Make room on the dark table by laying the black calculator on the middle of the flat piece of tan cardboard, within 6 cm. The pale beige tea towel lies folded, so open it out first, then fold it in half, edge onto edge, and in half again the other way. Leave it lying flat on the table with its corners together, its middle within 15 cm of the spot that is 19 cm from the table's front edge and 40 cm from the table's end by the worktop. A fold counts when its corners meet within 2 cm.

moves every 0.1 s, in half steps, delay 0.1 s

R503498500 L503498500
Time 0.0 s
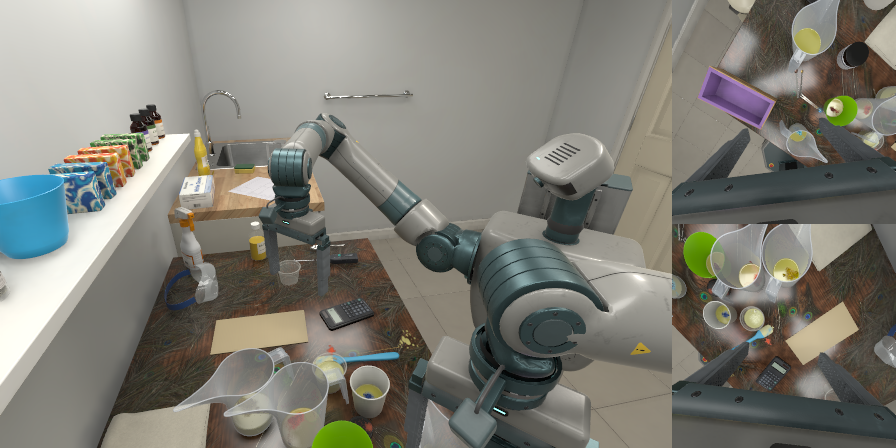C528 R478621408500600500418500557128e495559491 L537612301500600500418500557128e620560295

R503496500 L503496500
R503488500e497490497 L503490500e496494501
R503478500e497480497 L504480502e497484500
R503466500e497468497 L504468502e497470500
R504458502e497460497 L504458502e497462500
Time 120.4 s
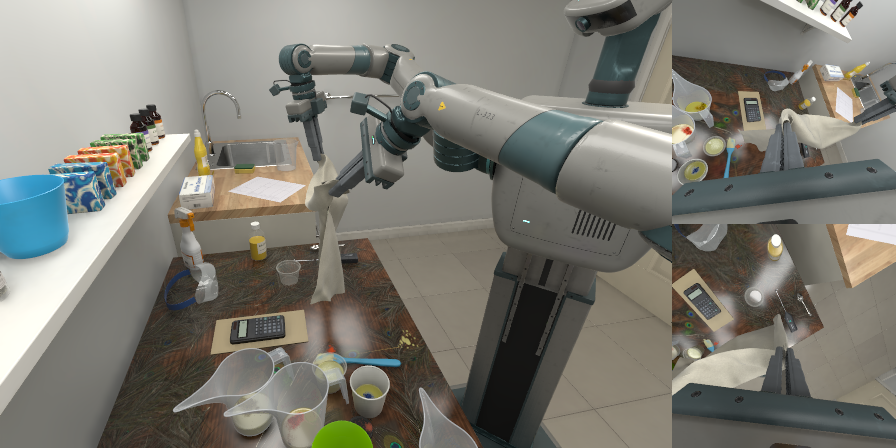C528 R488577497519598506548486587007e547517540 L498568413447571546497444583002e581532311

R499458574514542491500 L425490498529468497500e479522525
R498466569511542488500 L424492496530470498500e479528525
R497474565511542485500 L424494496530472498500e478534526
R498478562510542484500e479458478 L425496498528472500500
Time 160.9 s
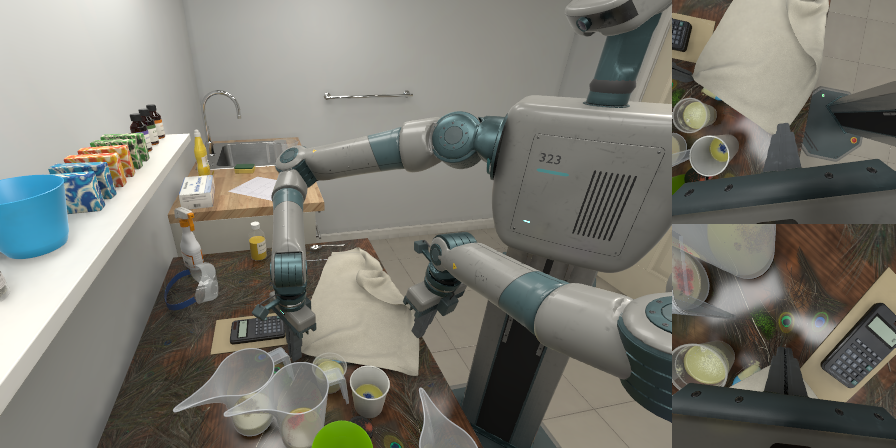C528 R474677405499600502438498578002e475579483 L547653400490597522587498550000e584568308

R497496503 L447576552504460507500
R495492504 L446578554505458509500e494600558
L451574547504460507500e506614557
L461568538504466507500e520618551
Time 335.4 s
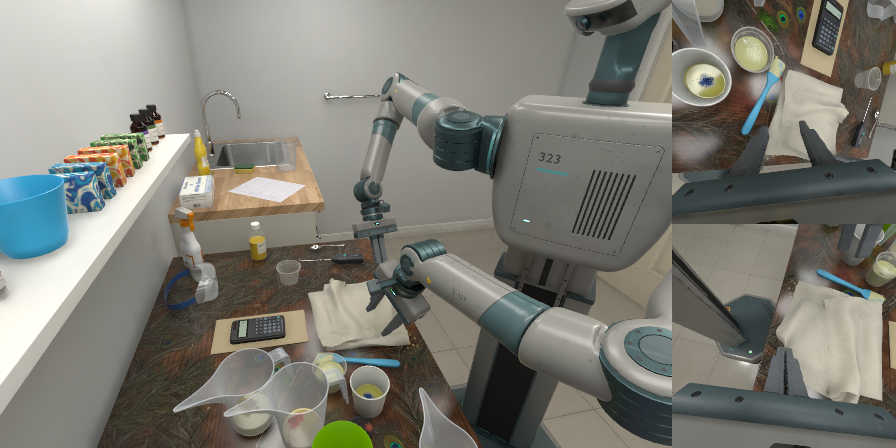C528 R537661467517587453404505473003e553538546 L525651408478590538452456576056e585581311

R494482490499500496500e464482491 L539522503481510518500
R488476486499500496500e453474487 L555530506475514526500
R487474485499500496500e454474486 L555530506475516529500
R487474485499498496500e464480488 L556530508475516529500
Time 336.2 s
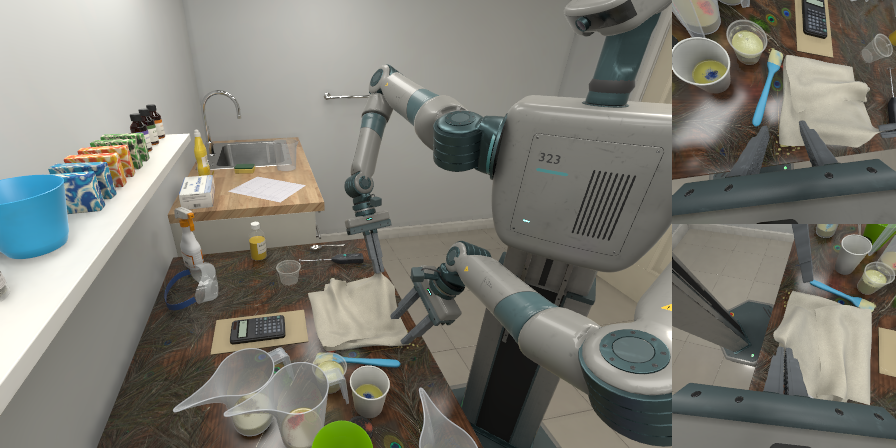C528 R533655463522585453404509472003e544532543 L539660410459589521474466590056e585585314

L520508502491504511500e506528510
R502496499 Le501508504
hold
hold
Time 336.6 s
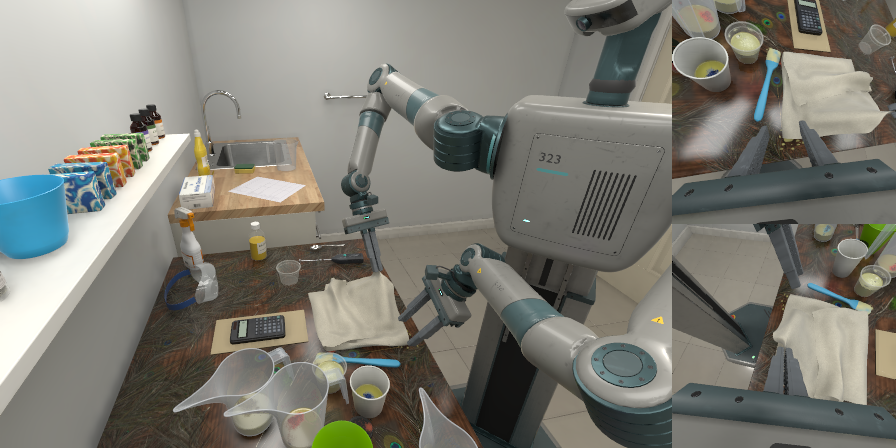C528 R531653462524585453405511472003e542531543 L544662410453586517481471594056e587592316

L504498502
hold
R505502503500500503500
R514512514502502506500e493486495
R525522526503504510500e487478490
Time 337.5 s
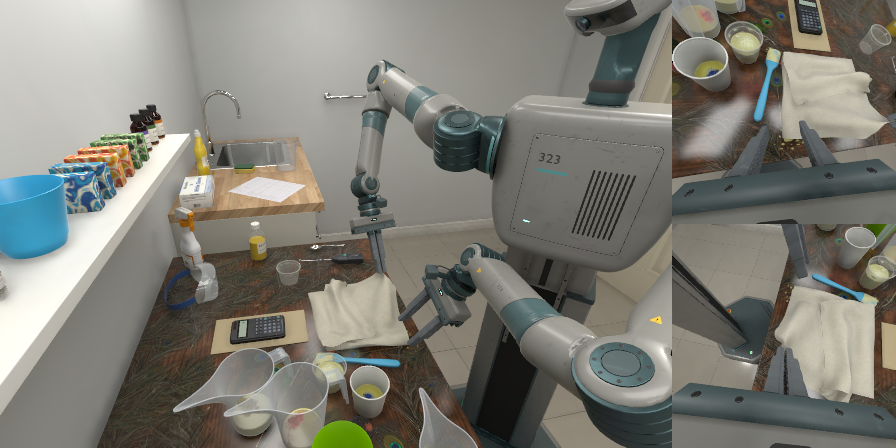C528 R535657466518587454404506474003e542528542 L544662411453587516480472594056e587593316

R518536527502502506500
R511538522e516532510
R501536517e547548518
R495532512e561558519
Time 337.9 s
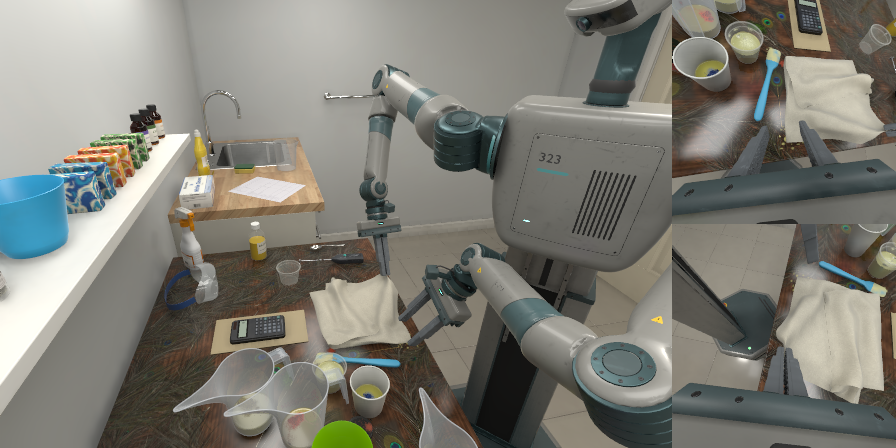C528 R539664472513588455403502476003e545532544 L544662410453587516480472594056e587593316

R486528509e544550515
R481522503e510540505
R474520501e488526502
R472516498
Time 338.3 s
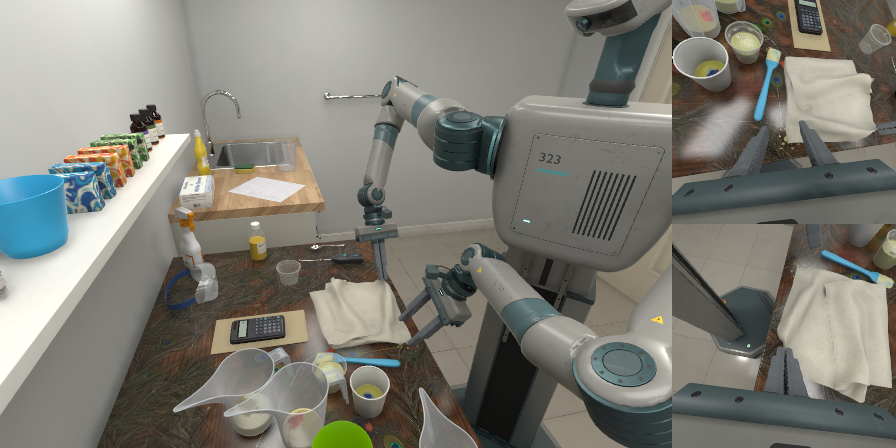C528 R537670473513588455403502476003e553541546 L544662410453587516480472594056e587593316

R472516498
R476510497
R486506499
R494502500
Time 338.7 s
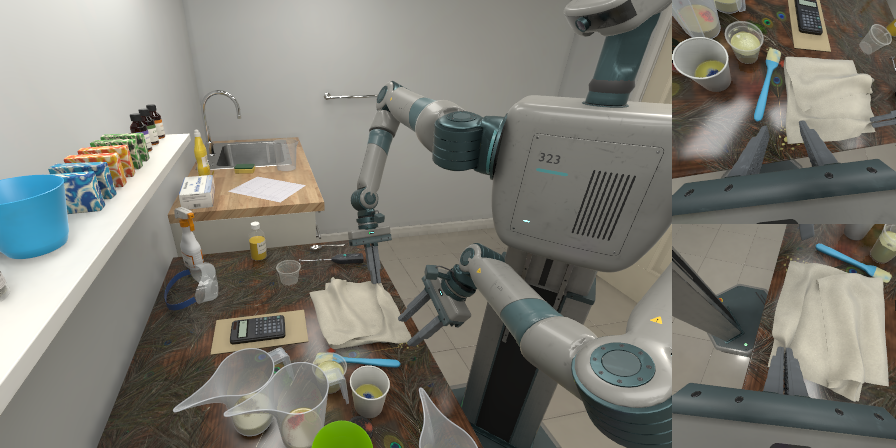C528 R532672473513588455403503476003e549544546 L544662410453587516480472594056e587593316

hold
hold
R499488496 L514498522516498500486
R496476493499500498500 L524498547530494498472
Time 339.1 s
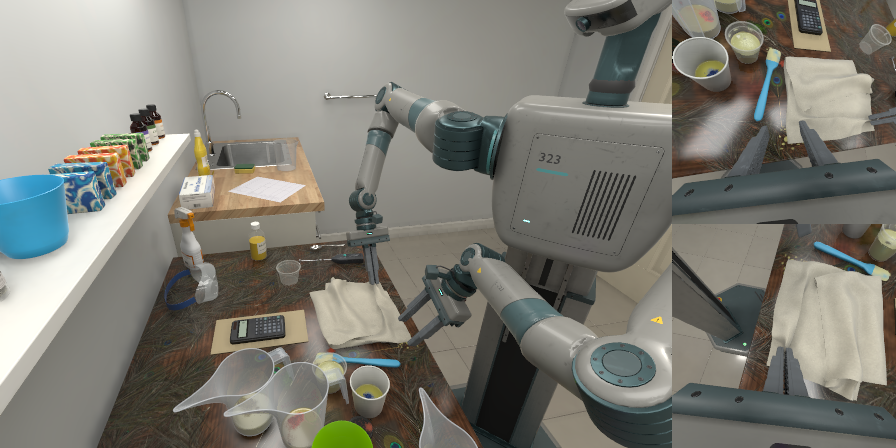C528 R531673473513588455403502476003e549545546 L544662410453587516480472594054e587593316

R494468490e479470494 L533498564543492498500
R494466490499500498500e468462490 L531498571546490498488
R494466490499500498500e467462489 L525500573547490497500
R491464486497500497500e484472493 L516504575545490494493
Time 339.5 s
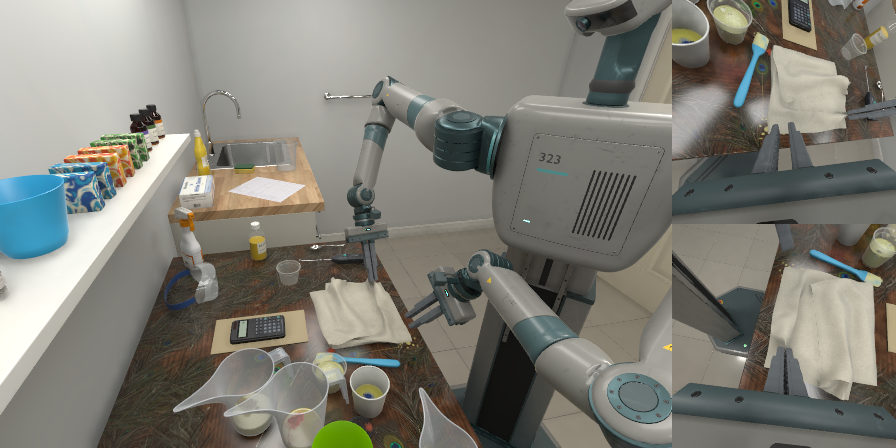C528 R529668471514588455403503476003e546540545 L548662421453581534475450583017e594603315

R493466485e492484494 L508510577543490490500
R491466484497498497500e497486497 L500516581542492488491
R493466482e497486497 L494520583541492486500
R492466481497498497500 L490518579538492486500
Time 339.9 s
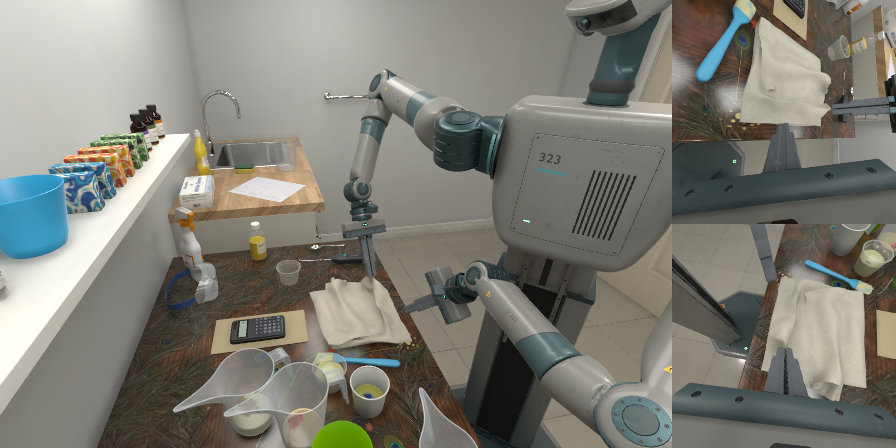C528 R528662469516587454403505475003e543535543 L549665435455573552467433566000e602615318

R496476485 L492512556526494491500
hold
hold
hold
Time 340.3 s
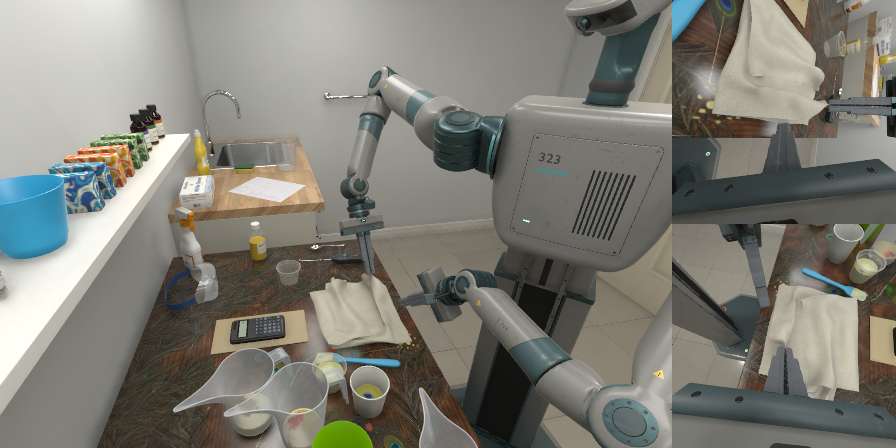C528 R526658467517587453403506475003e543533543 L548667444457567560461426555000e606623323

hold
L498510520504502502500e495504512
L494522536508506504500
L492530549510508505500
L487528547508508506500
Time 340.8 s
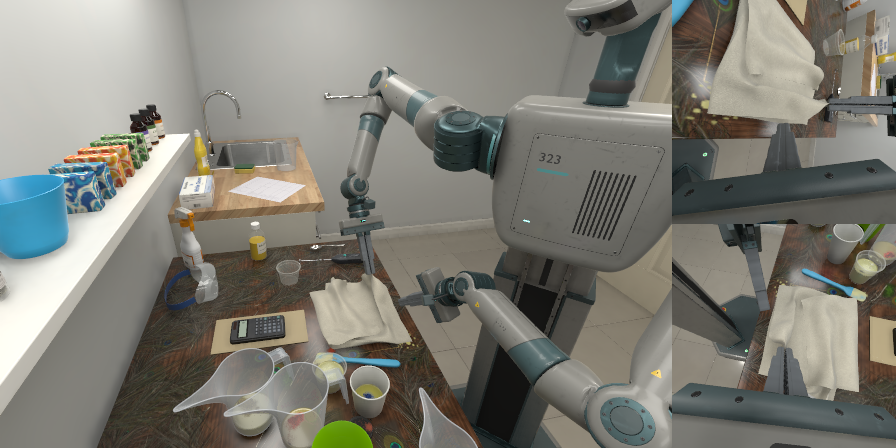C528 R526658467517587453403506475003e543533543 L547668446457566562463425554000e606624325

L481522537
L475514526503502503500
L471508519
L472506513
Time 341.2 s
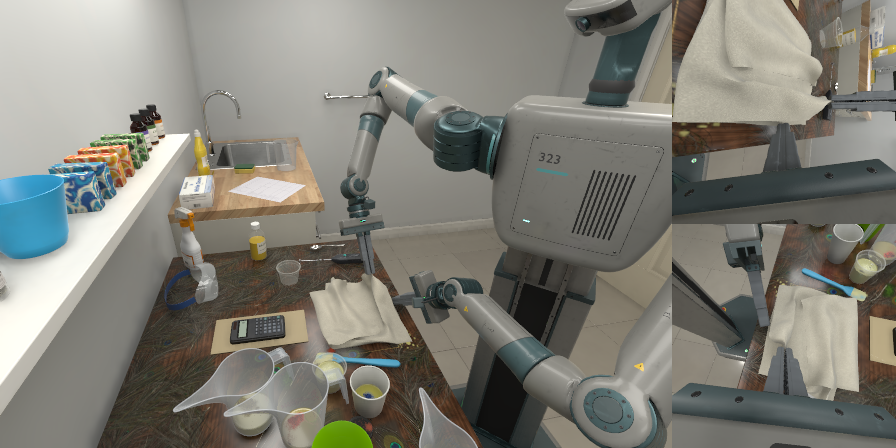C528 R526658467517587453403506475003e543533543 L544673453458562566467422552000e605626330

L479510510
R503498503 L487512506
R503504510501502502500
R505512522503502503500 L500504500
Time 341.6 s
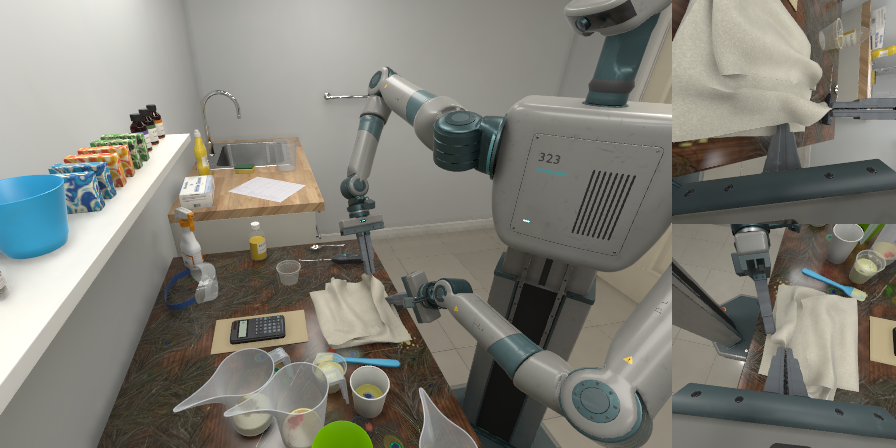C528 R526658467517587453403506475003e543533543 L540674455458562566467421552000e602626333

R506518529504502505500 L502500499e492492499
R509520532502500506500e507500502 Le492492499
R509520532502500506500e500492500 L502500499
R512518529e496494498
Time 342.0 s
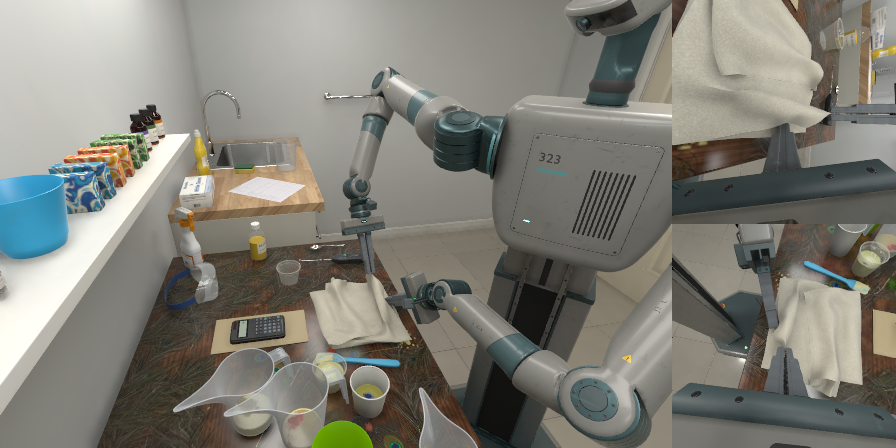C528 R527661471515588454403504476003e545534544 L539675456457562566467421552000e602625333

R513518525503502503500e504498502
R517516523
R521516519
R525514518
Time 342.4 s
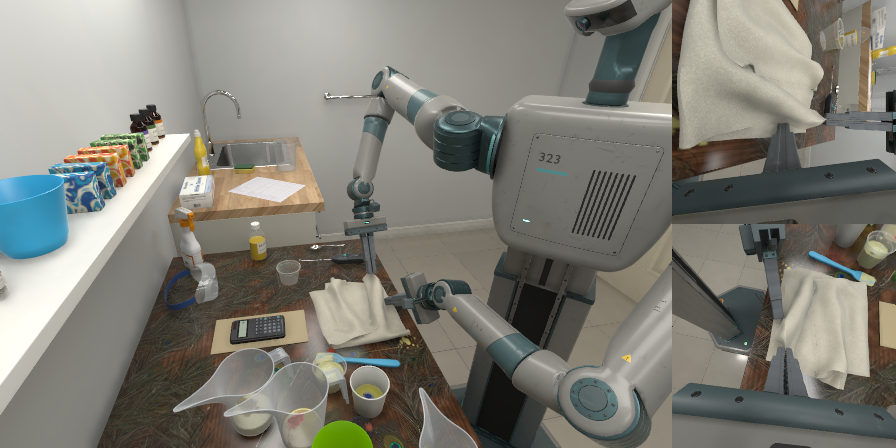C528 R529664475513588455403502476003e546533544 L539675455457562566467421552000e602625333

R529514515
R530514511
R533514509
R534514506e536520509
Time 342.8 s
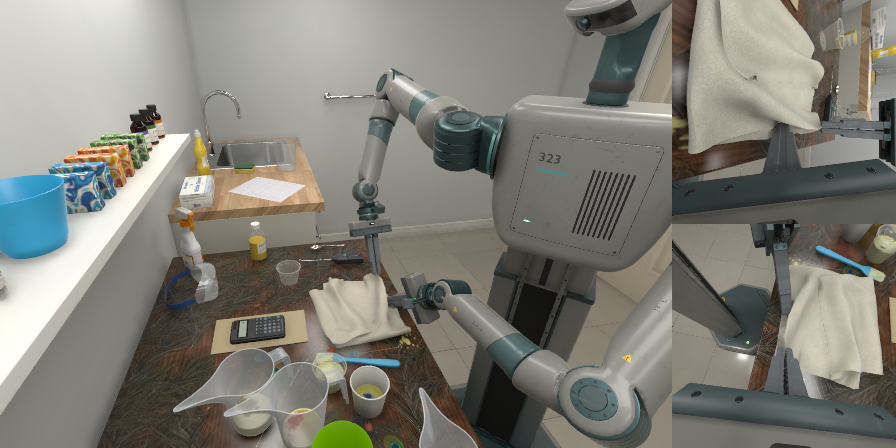C528 R533667478513588455403502476003e549535545 L539675455457562566467421552000e602625333

R527516504e570542514
R520520502e594566515
R513524500e588572512
R506526498e558562506
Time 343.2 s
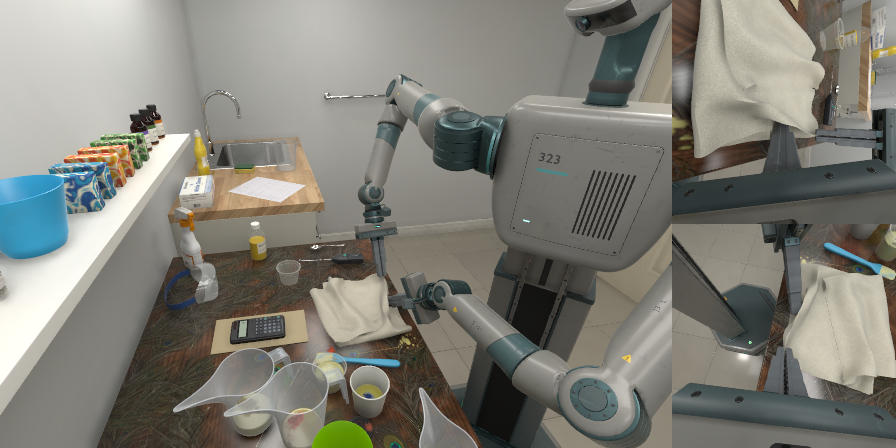C528 R537670479513588455403502476003e559541547 L539675455458562566467421552000e602625333

R496518495e514538501
R485512494e482516500
R478504495e462500498
R474500493e455498496
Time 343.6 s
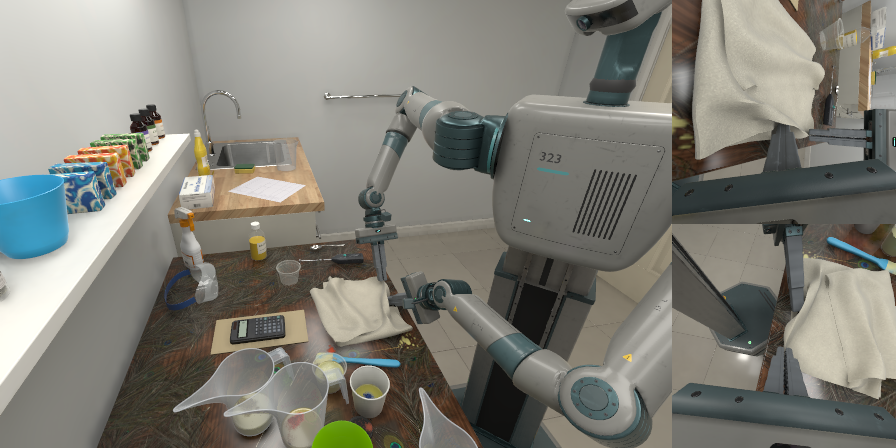C528 R538674479513588455403502476003e566548548 L539675455457562566467421552000e602625333

R475498492e452492496
R476498494e451492494
R485498494
R493498498
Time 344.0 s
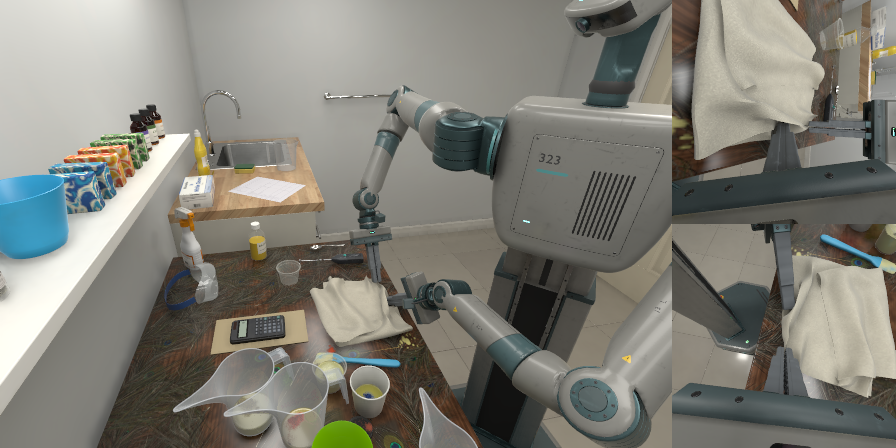C528 R533675478513588455403502476003e558547547 L539675455457562566467421552000e602625333

hold
hold
hold
R497488497499500498500e482486497
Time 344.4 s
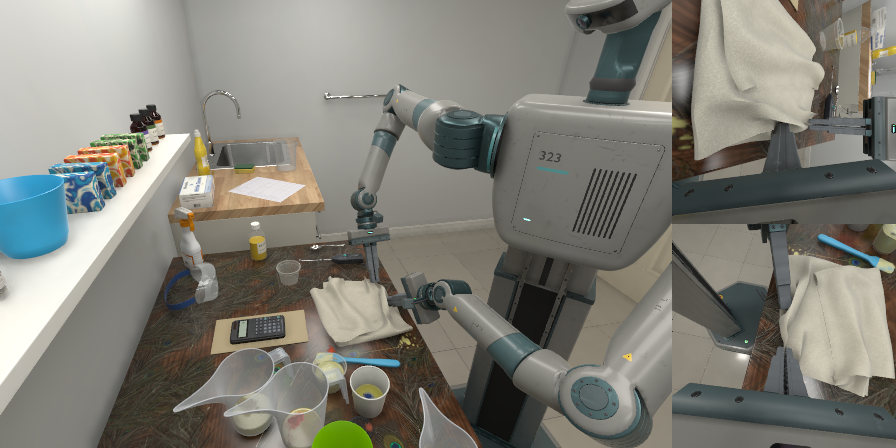C528 R532675478513588455403502476003e556547547 L539675455457562566467421552000e602625333

R492476494e461472491
R488466492497498497500e458462491
R487464490e463462490
R485464489e461460488
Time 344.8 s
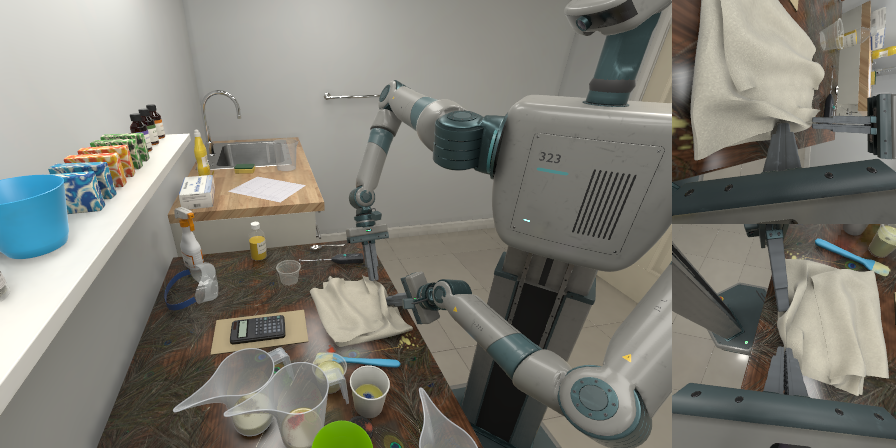C528 R531672477514588455403503476003e551542546 L539675455457562566467421552000e602625333

R485464489499500498500
R484464490499500496500
R483462489
R483462489497500497500
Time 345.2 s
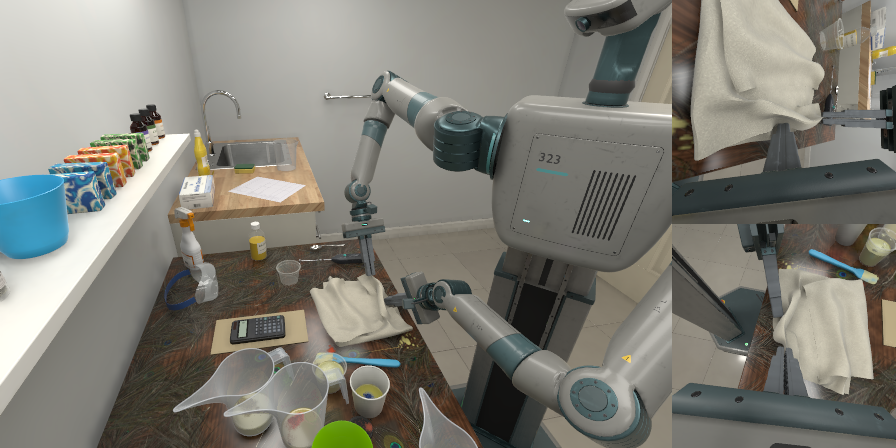C528 R528666476515588454403504476003e545536544 L539675455457562566467421552000e602625333

R485464489 L503498500
R489474493 L507490496
L514480491
L523472483497500500500
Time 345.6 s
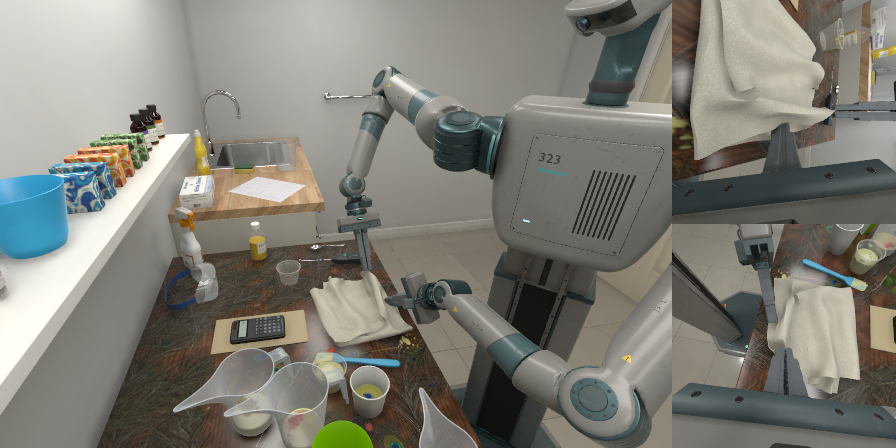C528 R524660474517587453403506475003e546533544 L540675455457562566467421552000e602625333

L526468475496500501500
L534468466488500502500
L538468455484500503500
L543468448480500504500e500478463
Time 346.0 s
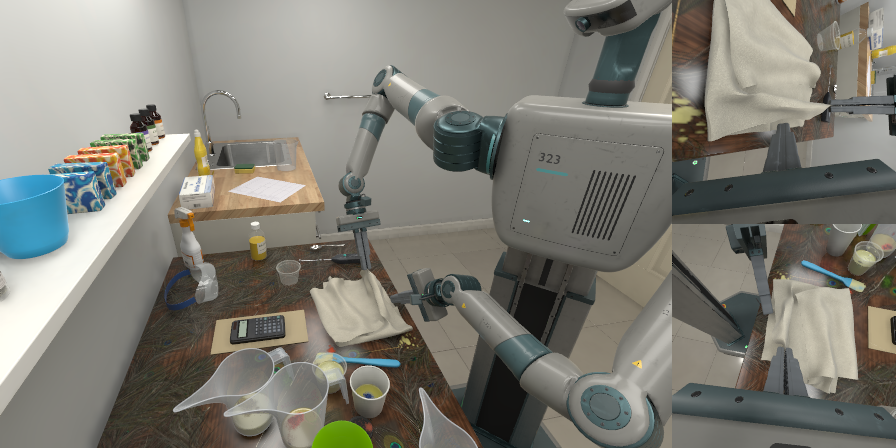C528 R524659474517587453403506475003e546532544 L543671452457563565467422554000e603624329

L541468447481498503500e497476466
L530478464487498503500
L514488480
hold
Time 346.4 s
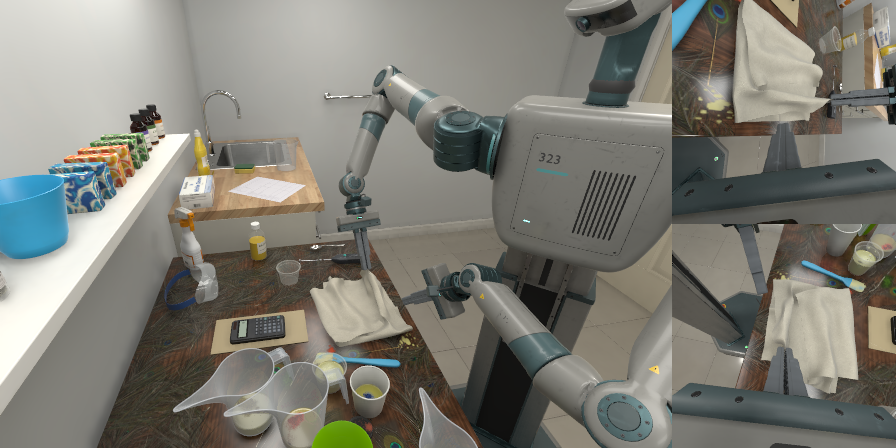C528 R524659474517587453403506475003e546533544 L550665443455569557468428562000e604621323

L503498500
hold
R506500500 L503498497497502500514
R521506506 L499496477488504502500
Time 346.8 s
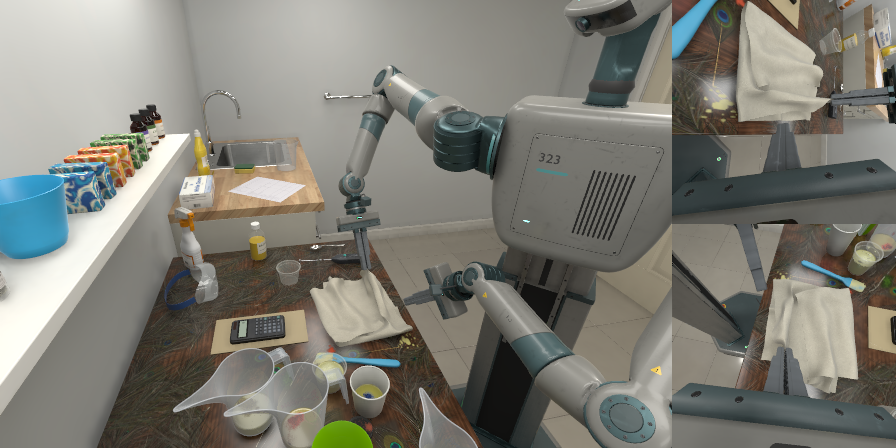C528 R524659474517587453403506476003e546533544 L551665442455570556468429563000e604621323

R538512515503500503500e504490499 L494492453477504504526
R551516520e508486501 L490490435467506504500
R556518523504500505500e504482499 L490488430464506504514
R555520522502500506500e511492501 L489488428463508505500
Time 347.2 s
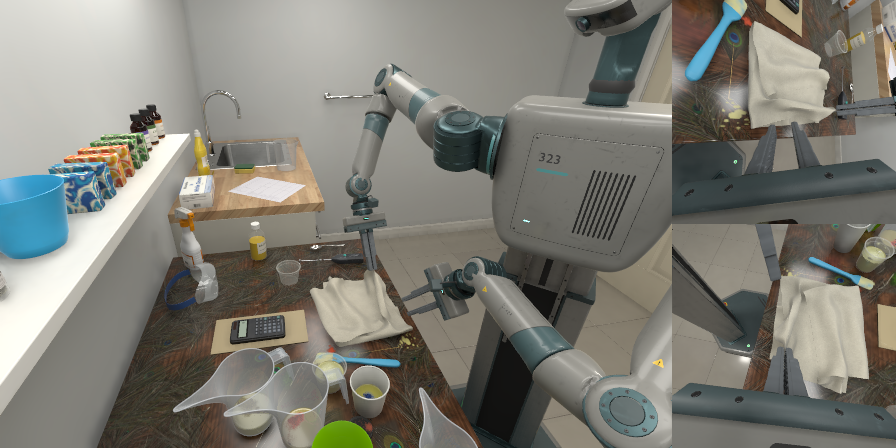C528 R530661476516587454403505476003e547531544 L549664434455576547471438573041e600615320

R552522521e513498502 L489488428463506505514
R545522519e524510506 L489486428463506505500
R537524516e564534517 L490486432465506506500
R523524509e582552520 L494490453477506504500
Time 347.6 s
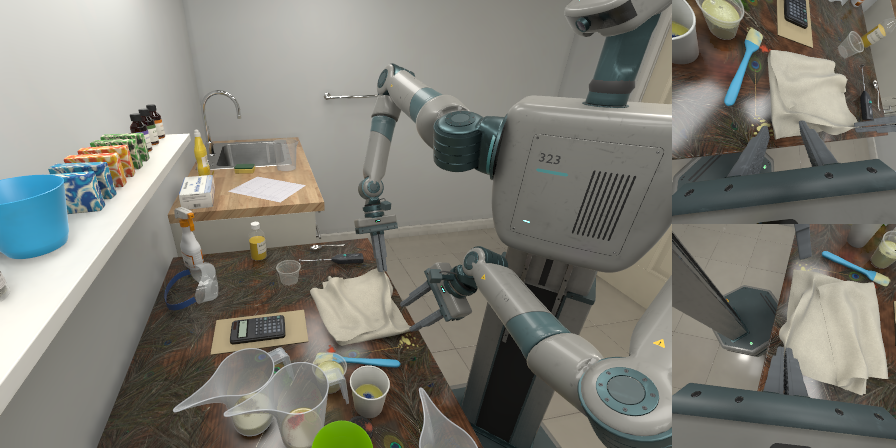C528 R538666480514588455403502476003e550531544 L547662422454583532476454586056e592603317

R512526505e578558518 L498494476
R501524502e547554510
R490524501e521544506
R483522499e505538503
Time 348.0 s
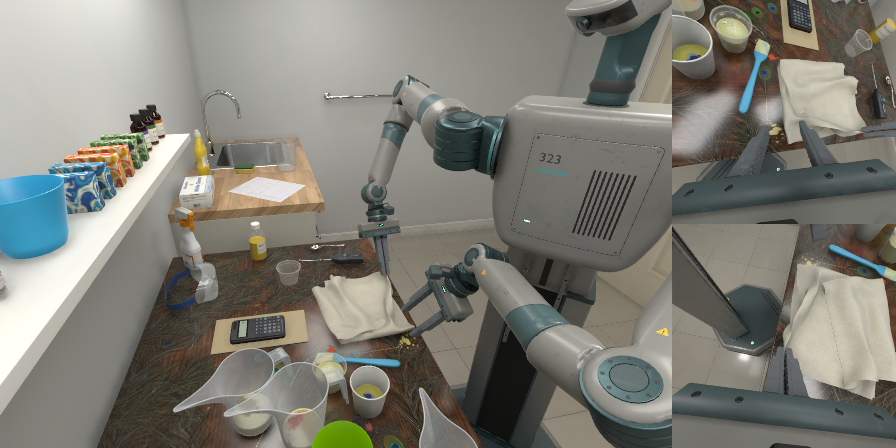C528 R540670481514588455403502476003e562540547 L546661417454585527479460589056e590597316

R482518497501500502509e496530501
R489512496e498520501
R496504498
hold
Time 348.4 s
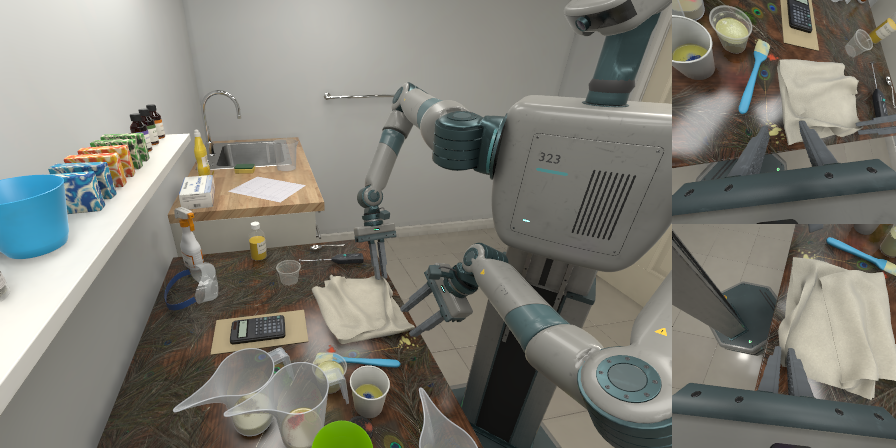C528 R537673480513588455403502476012e563545547 L546661417454585527479460589056e590597316

R502498499500500500512
hold
R501496502500500500503
R500484506e486474499
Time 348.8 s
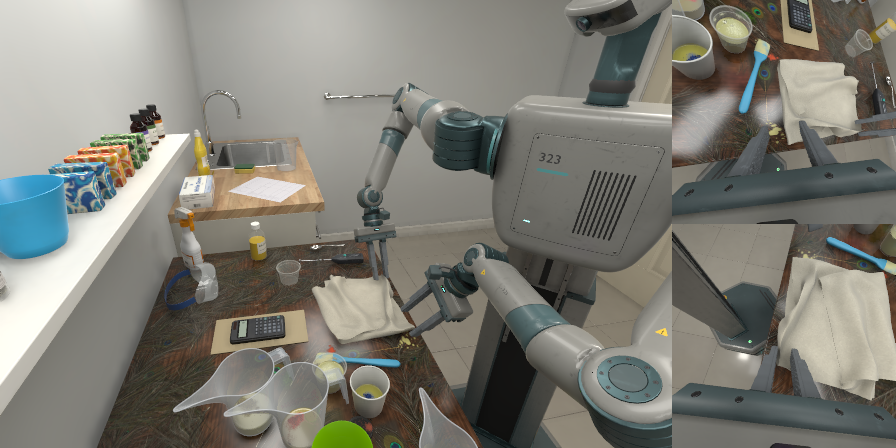C528 R537673480513588455403502476027e563546547 L546661417454585527479460589056e590597316

R498468510500500500503e472452495
R492458512e461440491
R483460514503502500500e460440489
R472466516506504500500e446440485
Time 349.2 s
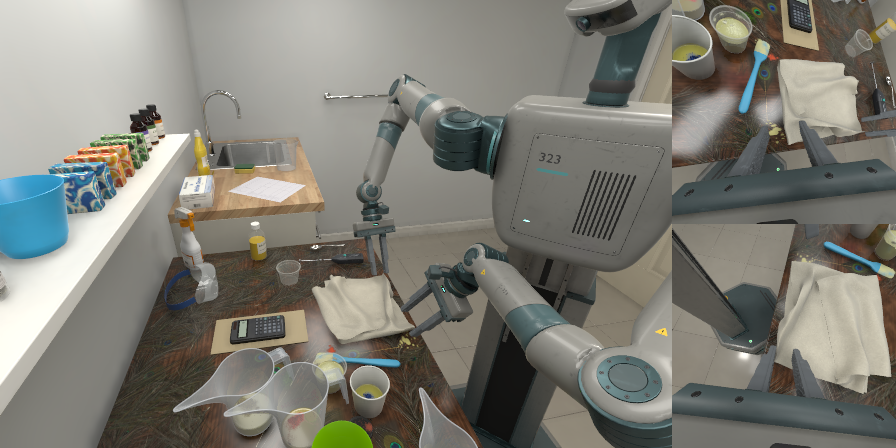C528 R536668482514588455403503476030e559539547 L546661417454585527479460589056e590597316

R460472518508506501500e431444480
R450476518510506499500e434452480
R447478518510506499500e448468481
R462486511e471480490
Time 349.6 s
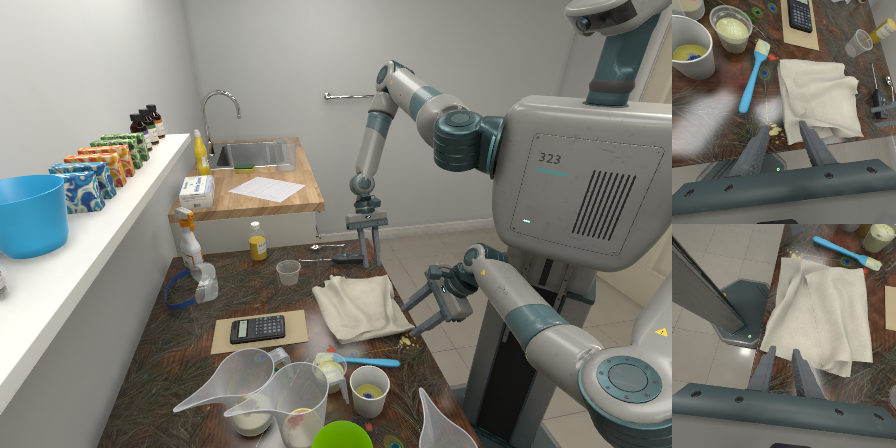C528 R529664485512591459402504479030e549529544 L546661417454585527479460589056e590597316

R482492507503504500500
hold
hold
hold
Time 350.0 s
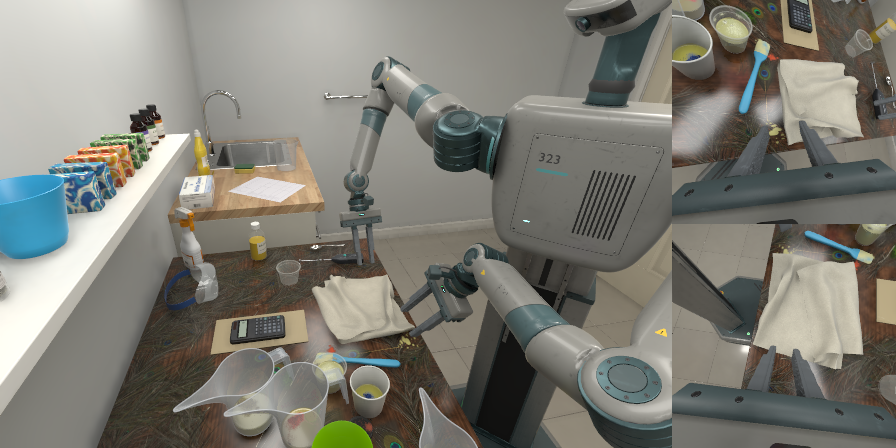C528 R525662486512591461402505481030e545526542 L546661417454585527479460589056e590597316

R541510502493490498500
R579522504488480495503e550538518
R598530504485476492500e554548520
R585532502486478493500e536548514
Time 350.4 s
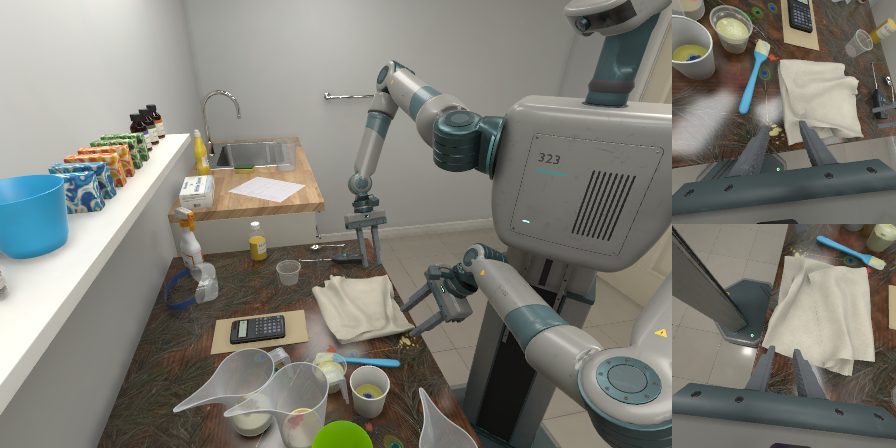C528 R530664486515590459403505476033e549529544 L546661417454585527479460589056e590597316

R557534496e527550511
R535536494e550564513
R521536490e571576513
R516534491e580580511 Le500500500
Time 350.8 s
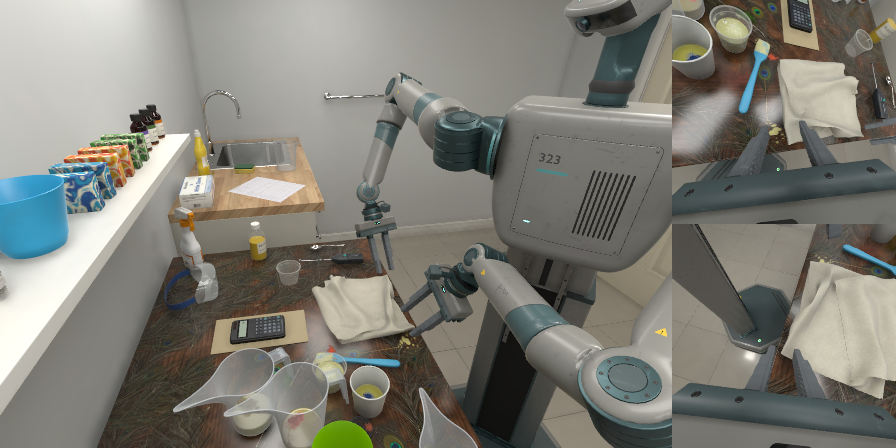C528 R542671486522587455406506467033e556538546 L546661417454585527479460589056e590597316

R510524494502500499500e552558506
R506512498502500499491
R499502498
R493498498500500500488
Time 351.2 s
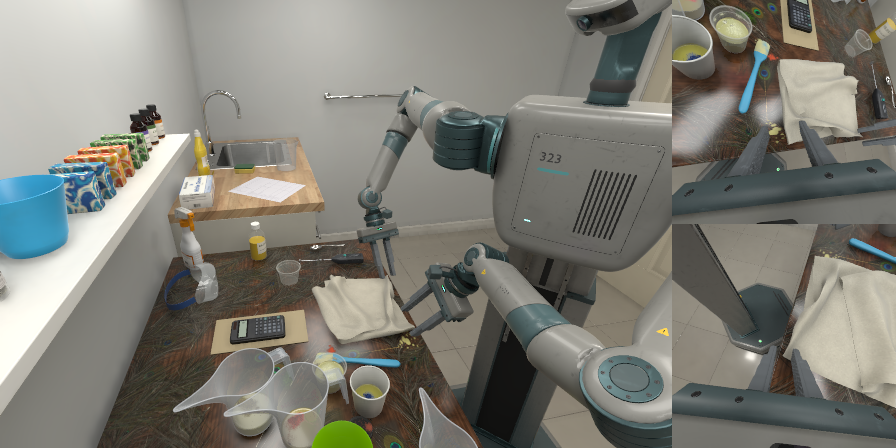C528 R544675485522587455406507467028e567548548 L546661417454585527479460589056e590597316

R492498496
R492498496500500500493e477500498
R492498496e479496500
R492498496500500500495e477500498
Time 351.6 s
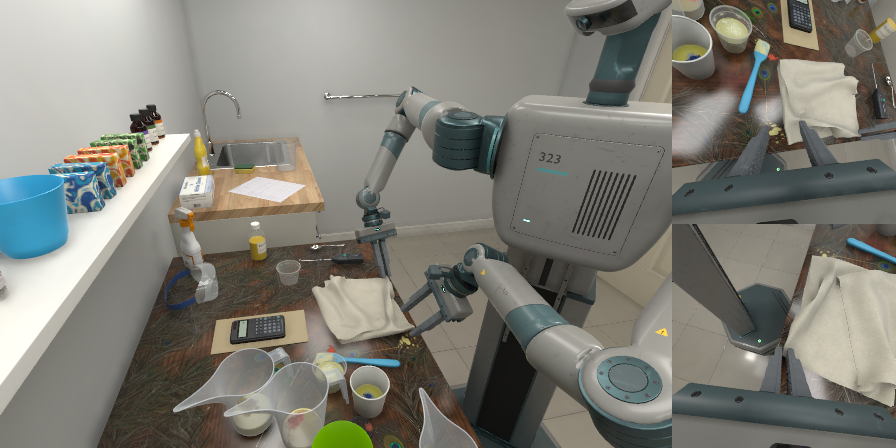C528 R542675485522587455406507467009e566548548 L546661417454585527479460589056e590597316

R490498495e480500498
R492500496e479494500
hold
R497496500
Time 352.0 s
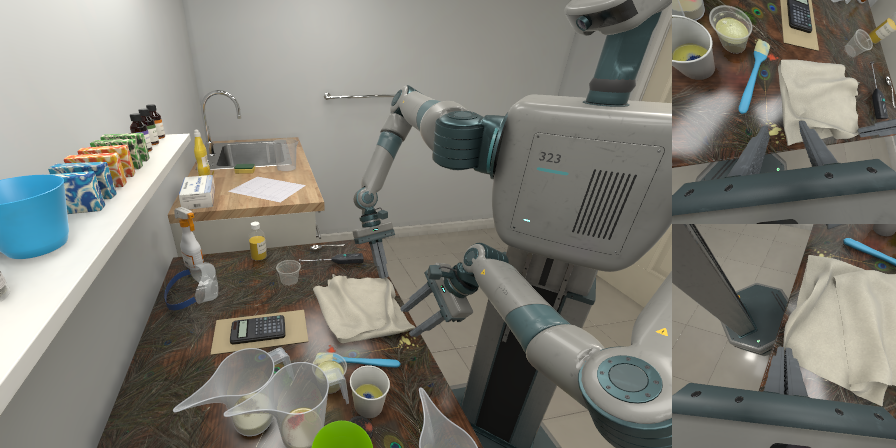C528 R540675484522587455406507467002e562547547 L546661417454585527479460589056e590597316

R497486497e480478498
R496472495e464462494
R494462492e450448490
R491460489e448444489
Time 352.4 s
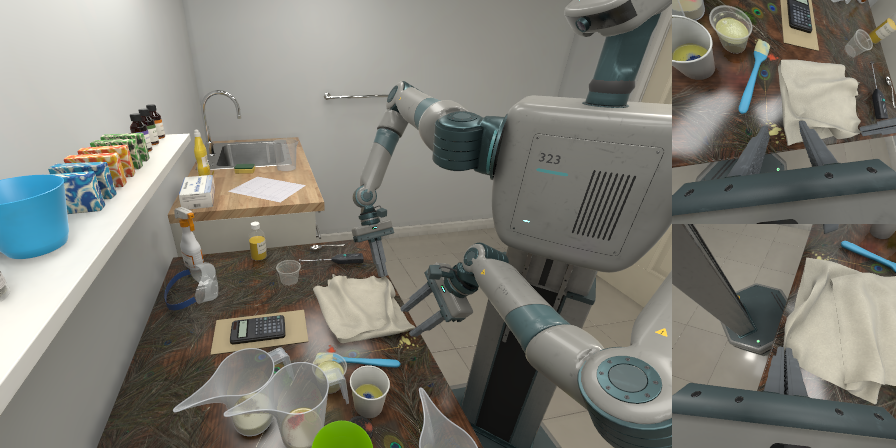C528 R539672484522587455406507467002e558544547 L546661417454585527479460589056e590597316

R487462488498502501500e453448487
R483462483498504501500
R478464480498506501500
R475464474500508503500
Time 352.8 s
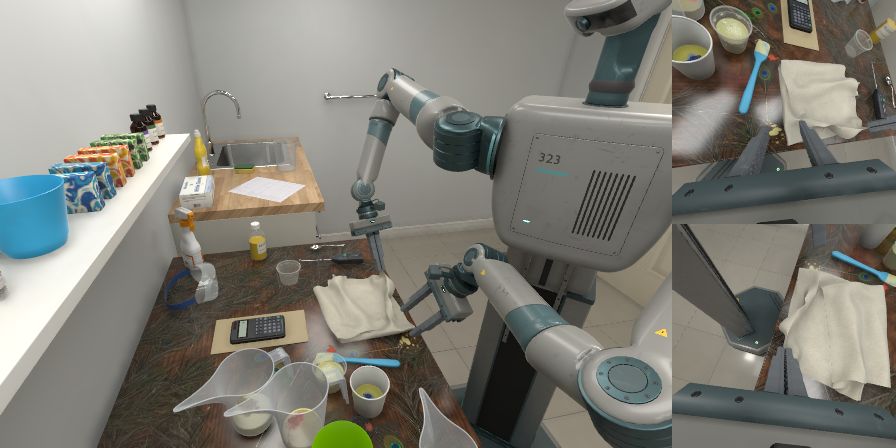C528 R536666481521587455406507468002e550535545 L546661417454585527479460589056e590597316

R472466474500510503500
R474468475500510503500
R482478481
R491488489
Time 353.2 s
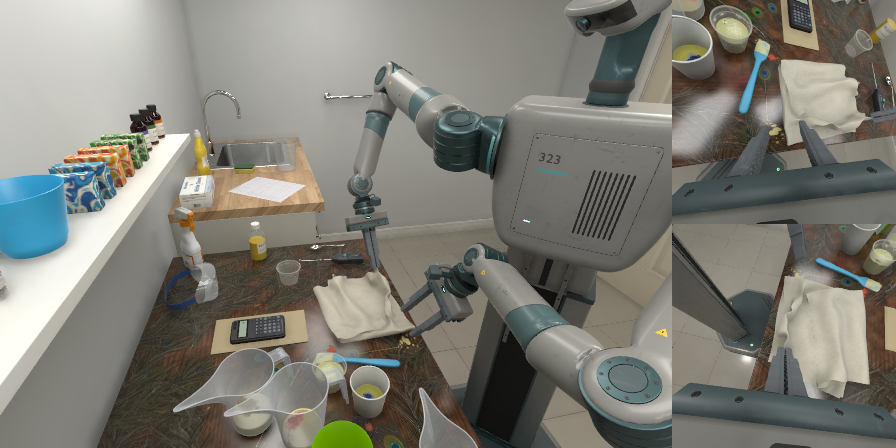C528 R532661477518587454404506473002e547530543 L546661417454585527479460589056e590597316

hold
hold
R503498500
R506500500
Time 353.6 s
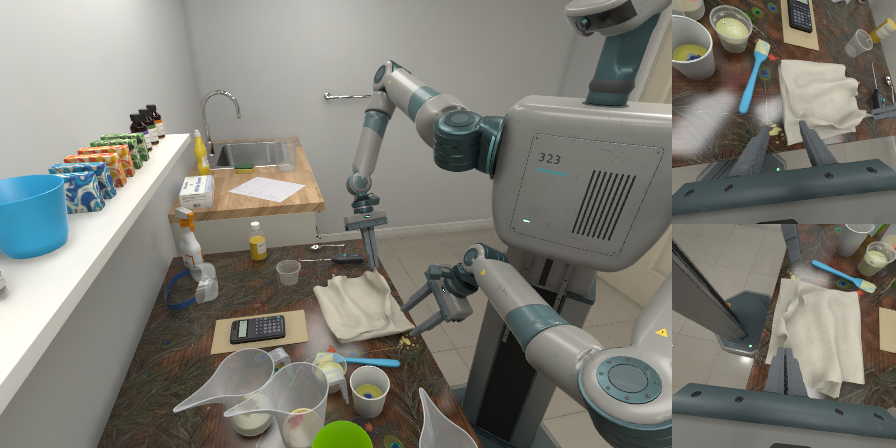C528 R530659476517587454404505474002e546529543 L546661417454585527479460589056e590597316

R517508501500498500500
R527518504
R535526504499496498500
R538528505499496498500
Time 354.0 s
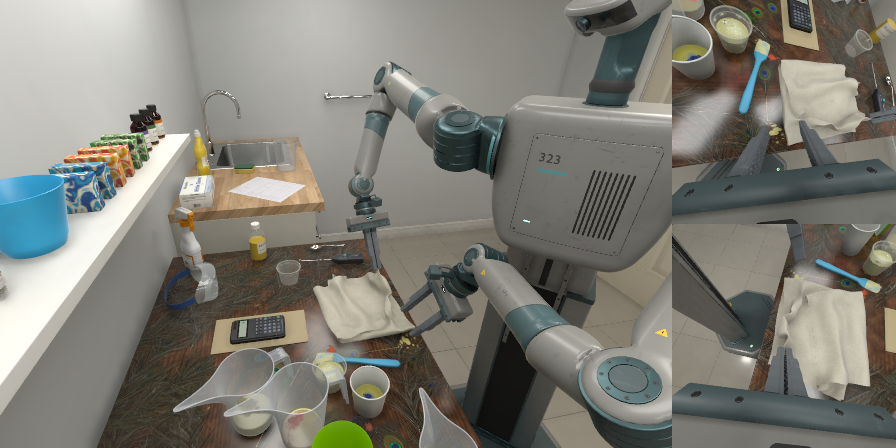C528 R533661476518587454404506473002e547530543 L546661417454585527479460589056e590597316

R539528506500494497500
R538526505
R527518504
hold
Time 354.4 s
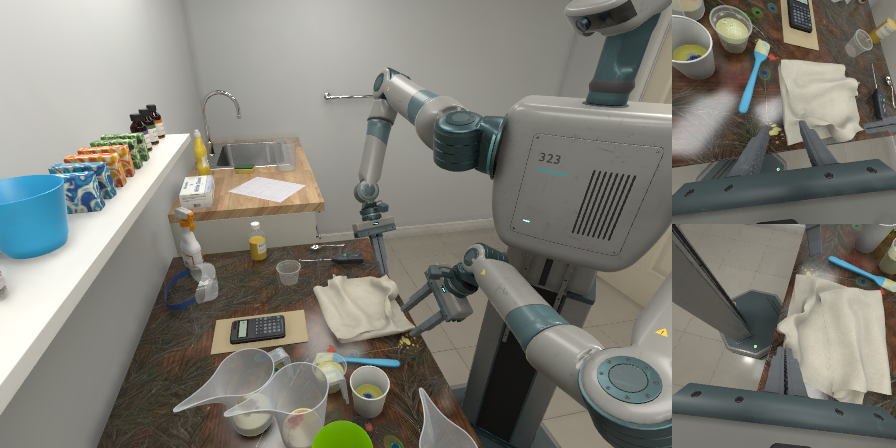C528 R539666477520586454405507470002e547534544 L546661417454585527479460589056e590597316

R506502500
hold
hold
hold
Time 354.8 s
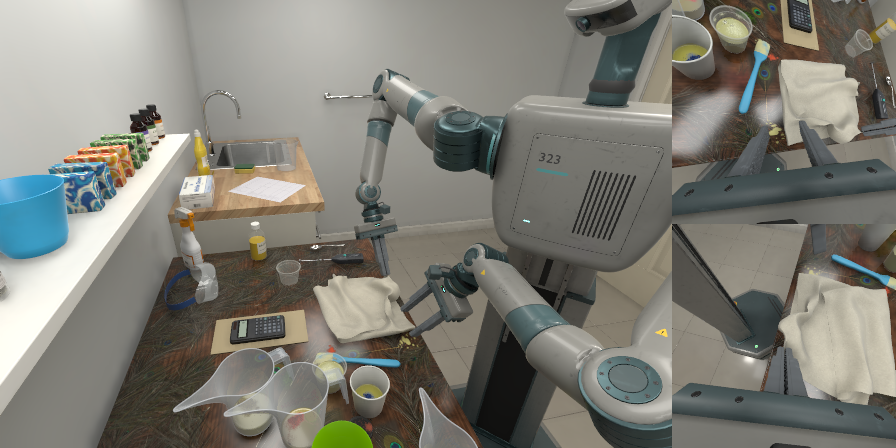C528 R540667477521587454405507470002e546535544 L546661417454585527479460589056e590597316

R486482499501500502500
R467468499503500503500
R453458497504500505500
R448462494504500505500
R445474494
